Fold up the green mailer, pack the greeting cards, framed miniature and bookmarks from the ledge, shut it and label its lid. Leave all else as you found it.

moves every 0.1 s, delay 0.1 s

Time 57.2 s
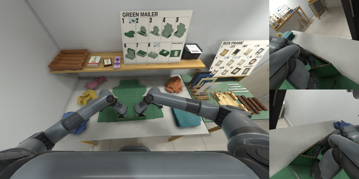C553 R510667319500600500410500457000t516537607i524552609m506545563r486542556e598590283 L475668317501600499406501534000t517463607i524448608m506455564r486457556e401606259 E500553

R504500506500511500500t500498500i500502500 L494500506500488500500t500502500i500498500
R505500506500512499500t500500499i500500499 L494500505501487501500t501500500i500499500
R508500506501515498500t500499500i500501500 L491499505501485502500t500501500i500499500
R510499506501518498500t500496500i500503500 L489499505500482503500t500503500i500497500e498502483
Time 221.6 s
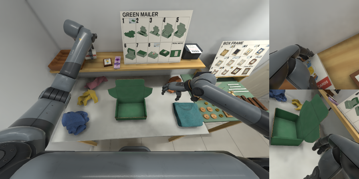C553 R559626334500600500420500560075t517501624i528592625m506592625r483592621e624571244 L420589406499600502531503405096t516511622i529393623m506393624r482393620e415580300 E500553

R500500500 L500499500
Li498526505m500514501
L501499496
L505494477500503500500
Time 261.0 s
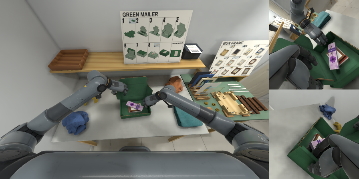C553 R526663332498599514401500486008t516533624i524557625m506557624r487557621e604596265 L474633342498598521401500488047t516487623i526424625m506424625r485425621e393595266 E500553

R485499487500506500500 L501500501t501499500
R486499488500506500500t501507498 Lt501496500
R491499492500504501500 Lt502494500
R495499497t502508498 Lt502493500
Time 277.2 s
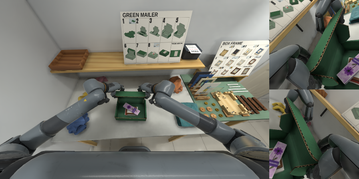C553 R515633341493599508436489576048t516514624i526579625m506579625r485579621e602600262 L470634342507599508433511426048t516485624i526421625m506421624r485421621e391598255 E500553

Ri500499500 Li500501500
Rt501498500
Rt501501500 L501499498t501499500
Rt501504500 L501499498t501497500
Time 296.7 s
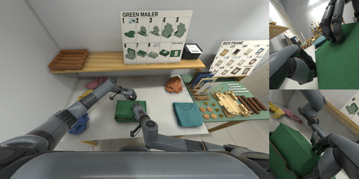C553 R501652314491596527469472591070t517504624i528591625m506590625r484590621e598607250 L497664347541589482409541493000t515454622i524449624m506449625r487448621e417602283 E500553

R499505495484503495500
R499508492486502495500i500499500m500499500r500500499
R499508493490500496500t500499500r500499500 Lt507472484
R499509495492499497500t500498500i500497499 Li498520490
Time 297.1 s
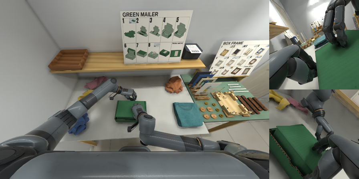C553 R501654311498600508471492595071t517505624i528591625m506594625r483591621e595609253 L497664346541589482409541493000t515454622i524449624m506449625r487448621e418602283 E500553

R500509498493499498500m500496500
R501508500i500500499m500495500
R501505500498500499500i500501500 Lt506473485i498519490
hold
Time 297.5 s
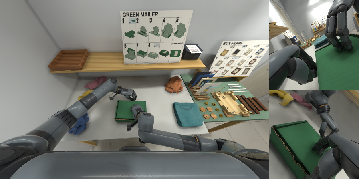C553 R501656311499600503469497595071t517503624i528590624m506592624r484591621e593610255 L497664347541589482409541493000t515454621i524449625m506449625r487448621e418602283 E500553

Rm500496501
R501504499498500500500m500495501 Lt507472484
Li498520490
hold
R501505498m500495501
Lt506473485i498519490
hold
Rm500494501
hold
Lt507472484i498519490
hold
Rm500493501
Li498520490
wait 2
Lt506473485i498519490
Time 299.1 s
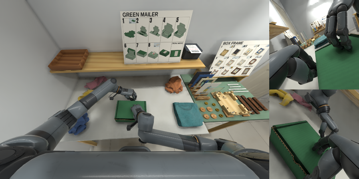C553 R501656311499600503469497595071t517503624i528591624m506591625r484591621e593610255 L497664347541589482409541493000t515454621i524449624m506449625r487448621e418602283 E500553

hold
hold
hold
Rm500493500 Lt507472484
Li498519490
hold
hold
hold
Rm500493501
hold
hold
hold
hold
hold
Li498520490
hold
hold
Lt506473485i498519490
hold
hold
Rm500494500
hold
Lt507472484
hold
hold
hold
hold
hold
hold
hold
hold
hold
hold
hold
hold
hold
hold
hold
hold
Rm500494501
hold
hold
hold
hold
hold
hold
hold
hold
hold
hold
hold
hold
hold
hold
Rm500494500
hold
hold
hold
hold
hold
hold
Rm500494501
hold
hold
hold
hold
hold
hold
hold
hold
hold
hold
hold
hold
hold
hold
hold
hold
hold
hold
hold
hold
hold
hold
hold
hold
hold
hold
hold
hold
hold
Rm500494500
hold
hold
hold
hold
hold
Rm500494501
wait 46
Rm500495501
hold
hold
hold
hold
hold
hold
hold
L492483508505496505500
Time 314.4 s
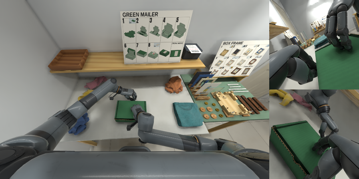C553 R501656311499600503469497595071t517503624i528591624m506591625r484591621e593610255 L497664347541589482409541493000t515453621i524449624m506449625r487448621e418602283 E500553

L485467514509492510500t505480490i499514493m500507496
Rm500495500 L480465511508491512500t503499499i500499499m500497499r499494500
L479473504505490513500t502506502i500497500m500497500r500497500
L478477501504489514500t502513502i501491500m500492500r499492500
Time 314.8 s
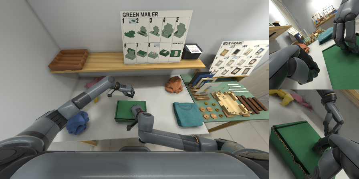C553 R501656311499600503469497595071t517503624i528591624m506591625r484591621e594610255 L490652351529596495405528487000t516455622i524447624m506447624r487445621e404596280 E500553

R501505500 L477480499502489514500t501508502i500497500m500497500r500498500
R501505506e500497508 L473482492500491515500t500510501i501493500m500493500r499494500
R501505513498499499500e500496512 L467483485498492515500t500503500i500498500m500498500r500498500
R502505518 L461486481495494514500t500508500i501493500m500493500r499493500
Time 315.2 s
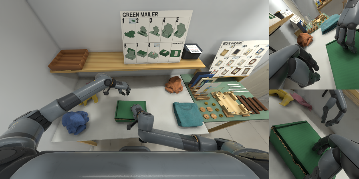C553 R500656313499600503469497595069t517503624i528590624m506586624r484591621e593609258 L478644349508600501404508473009t517466624i525440624m506440624r486440621e393588276 E500553

R503504521499499500500m500503502 L457489479493496513500t500502500i500498500m500498500r500498500
R503505522499499500500m500505502 L457491478493497512500t500507500i501494500m500493500r499494500
R504501522499498500500t499506501m500507502 L460493479493497511500t500510500i501490500m500490500r499490500
R508483517500498500500m500507502 L475496487495498507500t500515500i501485500m500485500r499490500
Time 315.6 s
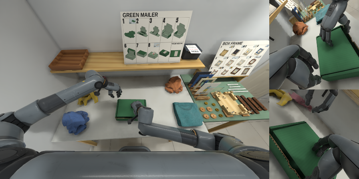C553 R501656321500600502467498594070t516500623i528590624m506585624r484591621e593608262 L459639339489599493407487467021t517472624i525435624m506434624r486434621e383579269 E500553

R516463513501497501500t500504500i500498500m500504500r500498500 L491498496t500517500i502483500m500483500r499485500
R529458512503494502500m500500499e533473502 Lt500518500i502483500m500482500r498483500
R541465513504492503500t500500499i500497500m500498499r500498500e543462494 L502500500t500515500i501486500m500486500r499485500
R547471513505490503500t500501500i500497501m500499500r500498500e546455486 L502500500r499490499
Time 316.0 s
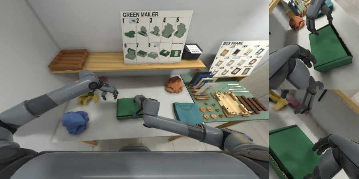C553 R510643326498600504460495592067t516506624i527589624m506589625r484589621e606597262 L455638337486598489408483466063t517493624i527413625m506413625r484415622e383577268 E500553

R549474513505490503500t501507500i500494500m500497499r500497500e544448482
R549476513505490503500t500503500i500498500m500499500 Lr500498500
R548476513505490503500t500509500i500496500m500497500r500497500 L499500500
R549477514505489503500t499500500i500500501
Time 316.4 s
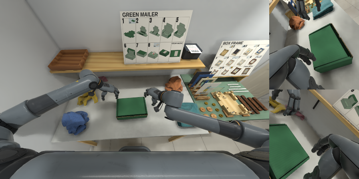C553 R531632332492599511447486584059t517510624i527584625m506587624r484586621e622573254 L455638337485598489408483466075t517499624i528408625m506408624r483408621e382577268 E500553

R550477515505489504500t500504500i500497500r500497500
R551477515506491504500t501508500i500494500m500497500
R549477516507493505500t500501500i500498500m500496500r500497500
R542480514508496506500t500503500i500499500m500497500
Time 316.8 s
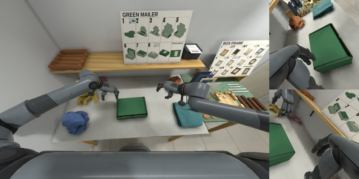C553 R552621339484597518436476573049t517516624i527580625m506584625r484583621e626543248 L455638337485598489408483466075t517499624i528408625m506408624r483408621e382577268 E500553

R533482511509499506500t500496500i500502500m500498500
R527487507509500507500t500498500i500500499m500498500r500498500
R525489506509501507500
R523489506510503508500i500499500
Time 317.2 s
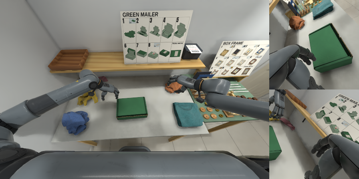C553 R566614343474592530438461568050t517514624i527580624m506581625r484581621e626537242 L455638337486598489408483466075t517499624i528408625m506408624r483408621e382577268 E500553

R522488506510503508500t500501500i500499500m500498500r500499500
R527486507512504509500t500504500i500498501m500499500r500499500
R531484508514504510500t500501500m500498500r500498500
R534484509515505511500t500504500i500497500
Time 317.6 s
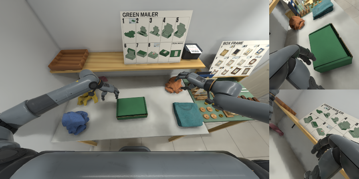C553 R576608347465581546447442562046t517516624i526579625m506579625r485580621e627541236 L455638337486598489408483466075t517499624i528408625m506408624r483408621e382577268 E500553

R534484510515505512500t500501500r500498500
R534485510515505512500t500503500i500497500m500499500r500498500
R533486510515504512500t500501500m500498500r500498500
R532486510515504512500t500503500i500498500m500499500r500498500
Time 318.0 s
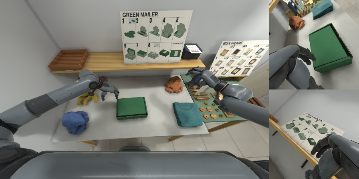C553 R591600352457562565463422550042t517518624i526576625m506577625r485577621e627550232 L455638337485598489408483466075t517499624i528408625m506408624r483408621e382577268 E500553

R530485511515505511500t500501500i500499500m500498500r500498500
R526486515515507510500
R521488519514509508500t500499500
R513491523513512506500
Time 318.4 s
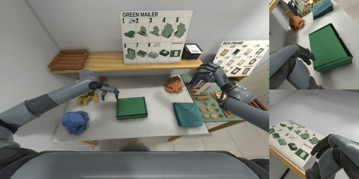C553 R603593358455539580480408533039t517519624i526574625m506575625r485575621e626564233 L455638337485598489408483466075t517499624i528408625m506408624r483408621e382577268 E500553

R506495525512515504500
R502496527511516503500e485544509
R502496528511517503500e481544513
R501497529511517503500
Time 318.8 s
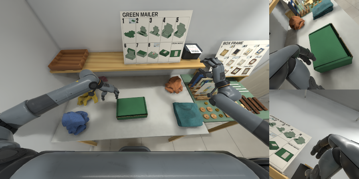C553 R606589370471521594491402519040t517519624i526574625m506575625r485575621e620583238 L455638337485598489408483466075t517499624i528408625m506408624r483408621e382577268 E500553

R501497530510517503500
R501496530510516503500
R501496529510516502500
R500498519506511501500
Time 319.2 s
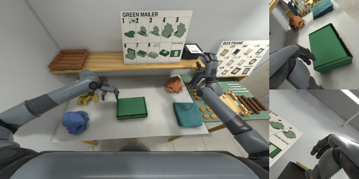C553 R608587383494504600499400504040t517519624i526574625m506575625r485575621e607599249 L455638337485598489408483466075t517499624i528408625m506408624r483408621e382577268 E500553

R500499507502504501500
R502500499
hold
hold
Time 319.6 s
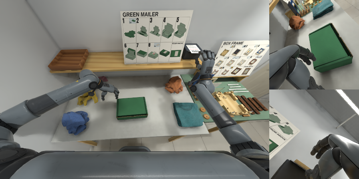C553 R608587386500500600500400500040t517519624i526574625m506575625r485575621e605601251 L455638337485598489408483466075t517499624i528408625m506408624r483408621e382577268 E500553

hold
R499499501
R498498501 L499501500
hold
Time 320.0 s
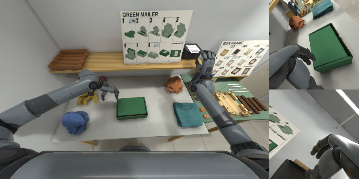C553 R608587386500501600500400501040t517519624i526574625m506575625r485575621e605601251 L455638337485598489408483466075t517499624i528408625m506408624r483408621e382577268 E500553

hold
hold
L499500500
R500501507
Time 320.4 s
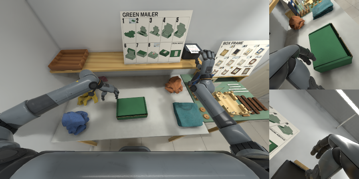C553 R608587386500501600500400501040t517519624i526574625m506575625r485575621e605601251 L454638337485598489408483466075t517499624i528408625m506408624r483408621e382577268 E500553

R501501522
R501501531t500502500i500498500r500498500
R500502527t500506499i500496499m500498500
R499501516t500502500i500498500m500499500
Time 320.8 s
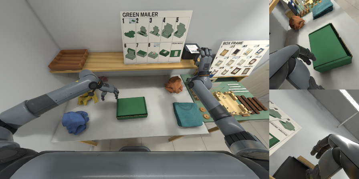C553 R608587397500500600500400500036t517521624i526572625m506575625r485574621e603599262 L454638337485598489408483466075t517499624i528408625m506408624r483408621e382577267 E500553

Ri500501500m500498500
Rm500499500
R501499498t500499500i500501500 L501499499
Rt500505500i500495500m500496500r501494500
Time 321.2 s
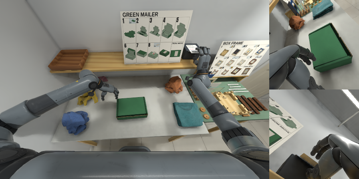C553 R608587398500500600500400500036t517521624i526573625m506573624r485573621e602599264 L454638337485598489408483466075t517499624i528408625m506408624r483408621e382577268 E500553

Rm500495500
Ri500495500m500495500r501494500
Rt500504500i499495500m500495500r501494500
Rt500504500i500495500m500495500r501494500
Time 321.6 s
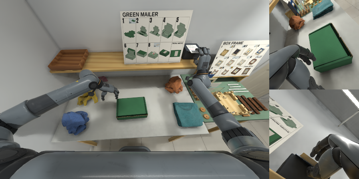C553 R608587398500501600500400501024t517526624i525567625m506567625r486566621e603599263 L455638337485598489408483466075t517499624i528408625m506408624r483408621e382577268 E500553

R500500500t500504500i499495500m500495500r501494500
Rt500504500i499494500m500495500r501494500
Rt500504500i499494500m500495500r501494500
Rt500505500i499494500m500495500r501494499
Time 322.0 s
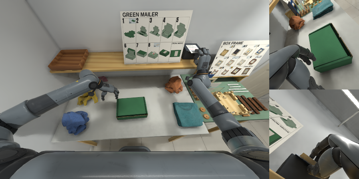C553 R608587398500501600500400501013t517531624i525560625m506561625r486558622e602599263 L455638337485598489408483466075t517499624i528408625m506408624r483408621e382577268 E500553

Rt500505500i499494500m500495500r501494499
Rt500505500i499494500m500495500
Rt500505500i500495500m500495500r500500499
Rt500505500i500498499m500495500r500501500
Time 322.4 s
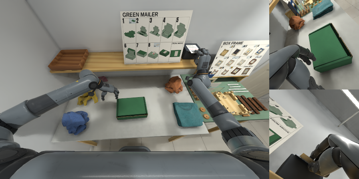C553 R608587398500500600500400500001t517537624i524554626m506555625r487554621e603599264 L455638337485598489408483466075t517499624i528408625m506408624r483408621e382577268 E500553

R500501500t500505500
R500500498t500505498i499493498m500498499
R500498495t502518492i499485495m500494496r500497499
R501496492t504531484i498479491m500490494r500495498
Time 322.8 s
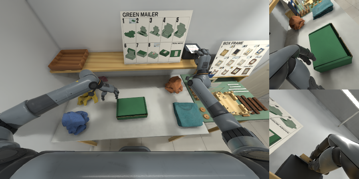C553 R608587397500501600500400501000t517538624i524552625m506553625r487555621e603599262 L455638337485598489408483466075t517499624i528408625m506408624r483408621e382577267 E500553

R501495487t506536480i498478489m500490494r500495498
R501493481i498477489m500490495e508499483
R501491472t506534481e509500476
R500491469t506532482m500489494
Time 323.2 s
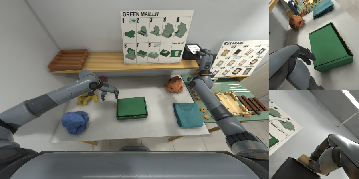C553 R609585391500501600500400501000t516542622i524551625m506553625r487550619e605600255 L455638337486598489408483466075t517499624i528408625m506408624r483408621e382577268 E500553

R499491472t506532483m500488494r500498499
R499494475
R498497476 L499501502
R499498475
